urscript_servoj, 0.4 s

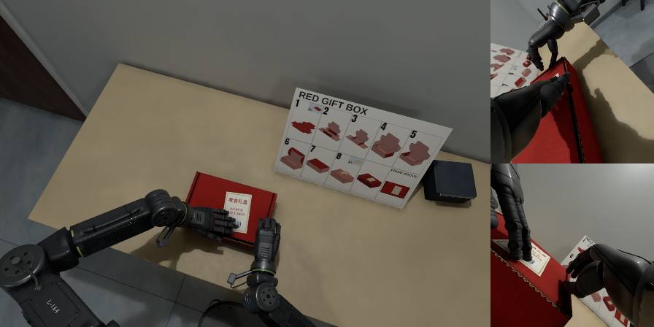R joints 5 10 -60 117 123 66 -118, 431 38 93, 67 5 -74, 74 5 67, 13, tips 13 27 104, 18 53 105, 3 53 105, -10 54 102, -23 55 92. L joints 54 69 -76 118 90 -51 -39, 392 202 66, 0 6 -100, -18 98 6, 26, tips 46 -87 62, 22 -120 81, 4 -132 81, -15 -123 81, -34 -103 72. Torso joints 708. Base. Camera 220 43 1027, 38 8 -92, 21 -98 0
servoj([0.0867, 0.1807, -1.0410, 2.0468, 2.1461, 1.1505, -2.0641]) # right
rq_move(213) # right
set_thumb([0.013, 0.027, 0.104]) # right
set_index([0.018, 0.053, 0.105]) # right
set_middle([0.003, 0.053, 0.105]) # right
set_ring([-0.010, 0.054, 0.102]) # right
set_little([-0.023, 0.055, 0.092]) # right
servoj([0.9480, 1.2035, -1.3267, 2.0682, 1.5664, -0.8890, -0.6770]) # left
rq_move(173) # left
set_thumb([0.046, -0.087, 0.062]) # left
set_index([0.022, -0.120, 0.081]) # left
set_middle([0.004, -0.132, 0.081]) # left
set_ring([-0.015, -0.123, 0.081]) # left
set_little([-0.034, -0.103, 0.072]) # left
set_torso([0.708])
set_base([0.000, 0.000, 0.0000])

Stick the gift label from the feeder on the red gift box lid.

servoj([0.0884, 0.1810, -1.0399, 2.0384, 2.1472, 1.1480, -2.0609]) # right
rq_move(168) # right
set_thumb([0.011, 0.013, 0.106]) # right
set_ring([-0.010, 0.053, 0.102]) # right
set_little([-0.024, 0.055, 0.092]) # right
servoj([0.9521, 1.1955, -1.3323, 2.0620, 1.5476, -0.9062, -0.6567]) # left
rq_move(220) # left
set_thumb([0.047, -0.088, 0.062]) # left
set_index([0.022, -0.119, 0.083]) # left
set_middle([0.001, -0.124, 0.092]) # left
set_ring([-0.016, -0.120, 0.084]) # left
set_little([-0.034, -0.103, 0.071]) # left
set_base([0.000, 0.000, 0.0001])
